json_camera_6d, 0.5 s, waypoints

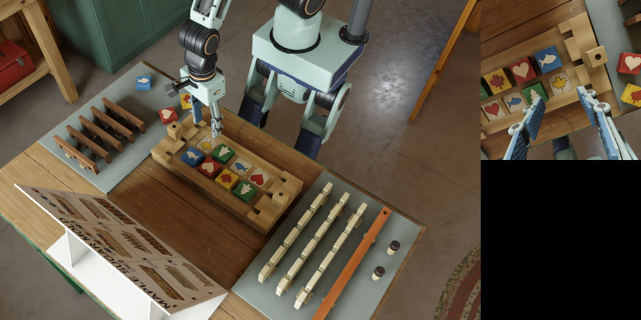R -89 -98 1136, -1 57 82, -71 -58 40, 60. Base. Camera 999, 1 -57 -82
{"arm": {"position": [-0.089, -0.098, 1.136], "rotation": [-0.707, 0.577, -0.409, -0.707, -0.583, 0.401], "gripper": 0.060}, "base": [0.000, 0.000, 0.000]}

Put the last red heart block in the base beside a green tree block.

{"arm": {"position": [-0.188, -0.169, 1.189], "rotation": [-0.887, 0.377, -0.266, -0.462, -0.727, 0.508], "gripper": 0.060}, "base": [0.000, 0.000, 0.000]}
